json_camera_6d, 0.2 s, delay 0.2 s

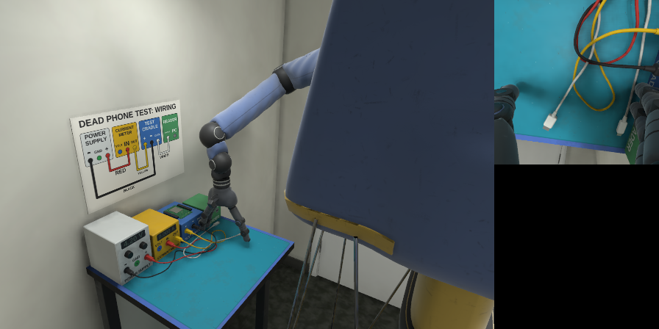R -82 241 1117, 3 94 33, -87 -14 48, 152, tips 0 -92 177, 15 91 178, -15 91 178. Camera 660, 1 -93 -35
{"arm": {"position": [-0.082, 0.241, 1.117], "rotation": [-0.495, 0.300, -0.815, -0.868, -0.139, 0.476], "gripper": 0.152, "thumb": [0.000, -0.092, 0.177], "index": [0.015, 0.091, 0.178], "middle": [-0.015, 0.091, 0.178]}}

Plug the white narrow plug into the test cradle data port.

{"arm": {"position": [-0.085, 0.247, 1.123], "rotation": [-0.496, 0.300, -0.815, -0.868, -0.139, 0.477], "gripper": 0.152, "thumb": [0.000, -0.092, 0.177], "index": [0.015, 0.091, 0.178], "middle": [-0.015, 0.091, 0.178]}}
